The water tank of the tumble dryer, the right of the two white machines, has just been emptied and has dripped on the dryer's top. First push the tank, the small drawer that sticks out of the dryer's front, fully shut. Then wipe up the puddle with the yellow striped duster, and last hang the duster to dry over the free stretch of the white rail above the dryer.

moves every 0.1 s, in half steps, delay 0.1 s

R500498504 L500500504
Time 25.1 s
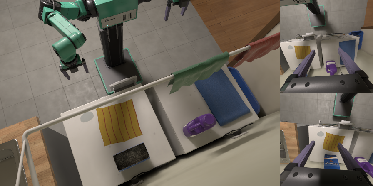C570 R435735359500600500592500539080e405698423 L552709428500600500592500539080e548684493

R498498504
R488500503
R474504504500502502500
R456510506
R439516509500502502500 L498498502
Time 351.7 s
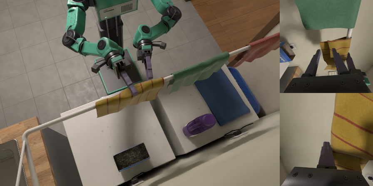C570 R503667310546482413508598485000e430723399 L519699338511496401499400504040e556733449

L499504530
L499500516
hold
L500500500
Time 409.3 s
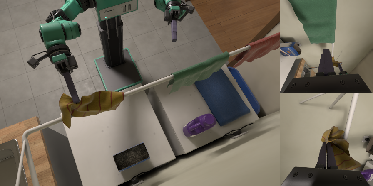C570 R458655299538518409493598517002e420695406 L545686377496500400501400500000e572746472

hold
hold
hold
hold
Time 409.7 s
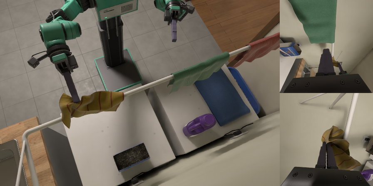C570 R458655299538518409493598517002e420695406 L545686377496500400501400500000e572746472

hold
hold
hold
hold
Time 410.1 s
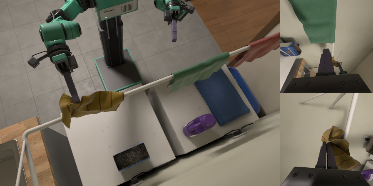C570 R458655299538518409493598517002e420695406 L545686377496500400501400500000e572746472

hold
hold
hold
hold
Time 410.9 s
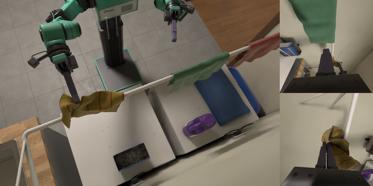C570 R458655299538518409493598517002e420695406 L545686377496500400501400500000e572746472

R488492523
R482492528
R482490530
R486492527
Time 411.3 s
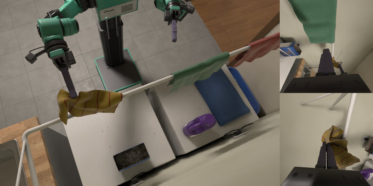C570 R455654303538518409493598516002e414697406 L545686377496500400500400500000e572746472

R488492523
R493494515
hold
hold
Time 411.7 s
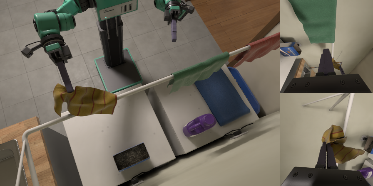C570 R453653306538518409493598517002e412697407 L545686377496500400500400500000e572746472

hold
hold
hold
hold
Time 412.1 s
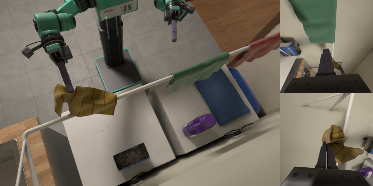C570 R453653306538518409493598517002e412697407 L545686377496500400501400500000e572746471

hold
hold
hold
hold
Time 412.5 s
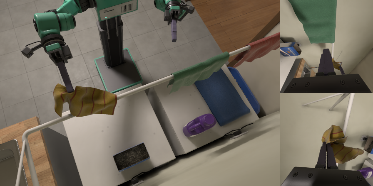C570 R453653306538518409493598517002e412697407 L545686377496500400500400500000e572746472

hold
hold
hold
hold
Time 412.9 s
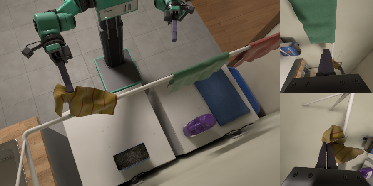C570 R453653306538518409493598517002e412697407 L545686377496500400501400500000e572746472

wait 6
R500500502
R507500489498500498500
R514500477496500498500
R517500468494500499500
R519498468494500499500
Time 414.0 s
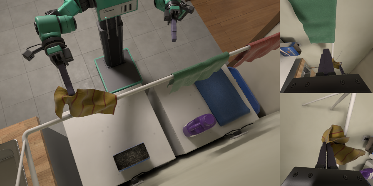C570 R455653302538516409494599515002e416697406 L545686377496500400500400500000e572746471

R518498470496500498500
R516498473496500498500
R512498477496500498500
R522512480498498500500e555470513
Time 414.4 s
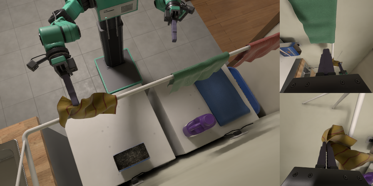C570 R459653294539513409495599512002e427693406 L545686377496500400501400500000e572746471

R515508487498500500500e558464521
R496490498496504498500e542474517
R493488509498502498500e517490507
Re502500500
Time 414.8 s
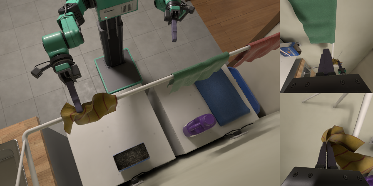C570 R461654291539511408495599510002e435687410 L545686377496500400501400500000e572746471

hold
hold
hold
hold
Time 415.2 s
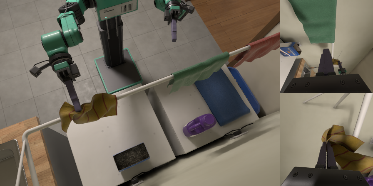C570 R460654291539511408496599510002e435687409 L545686377496500400500400500000e572746472

hold
hold
hold
R499500506
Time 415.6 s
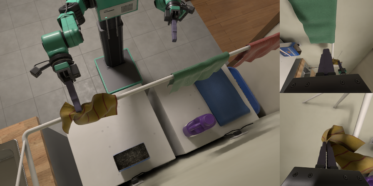C570 R461654291539511408496599510002e435687409 L545686377496500400501400500000e572746472

hold
hold
hold
hold
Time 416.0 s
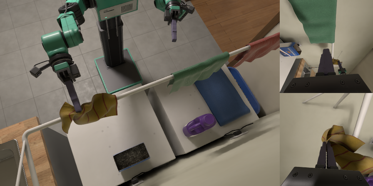C570 R461654291539511408496599510002e435687409 L545686377496500400501400500000e572746472

hold
hold
hold
hold
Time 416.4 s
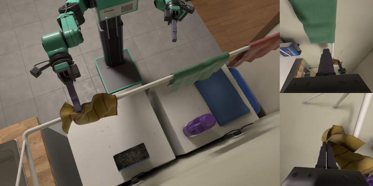C570 R461654291539511408496599510002e435687409 L545686377496500400501400500000e572746472

hold
hold
hold
hold
L490502497500510500500
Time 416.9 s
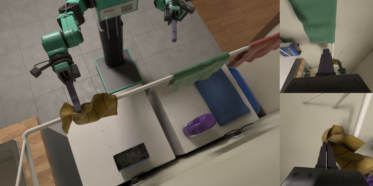C570 R461654291539511408496599510002e435687409 L545686377496500400501400500000e572746472

L479508490500520500500
L473514486500526498500
L469516485500532498500
L466516483500534500500
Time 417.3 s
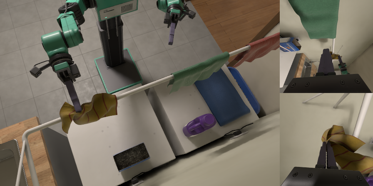C570 R461654291539511408496599510002e435687409 L539689374477501403500400500000e573747473

L467514485500534500500
L467514485500532500500
L469512487498530500500
L473510490498526500500
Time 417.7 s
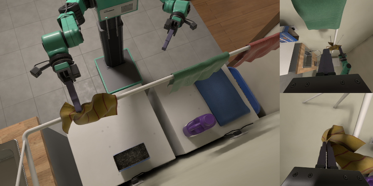C570 R461654291539511408496599510002e435687409 L532692369455500411500400500000e573746473

L479506494500520500500
hold
L496500504
hold
